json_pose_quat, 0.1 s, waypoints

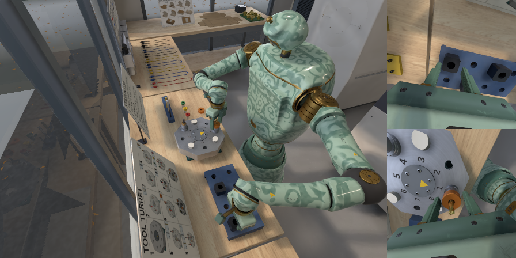R 381 -7 925, 0 2 -100, -86 -51 -1, 53. L 478 447 902, 0 0 -100, -1 -100 0, 48. Base. Camera 674 628 1621, -18 -66 -73, -96 29 -3
{"right": {"position": [0.381, -0.007, 0.925], "rotation": [0.008, -0.869, 0.495, 0.005], "gripper": 0.053}, "left": {"position": [0.478, 0.447, 0.902], "rotation": [0.001, -1.000, 0.003, -0.002], "gripper": 0.048}, "base": [0.000, 0.000, 0.000]}

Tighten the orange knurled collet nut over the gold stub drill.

{"right": {"rotation": [0.007, -0.865, 0.502, 0.005]}, "left": {"position": [0.478, 0.446, 0.903]}}
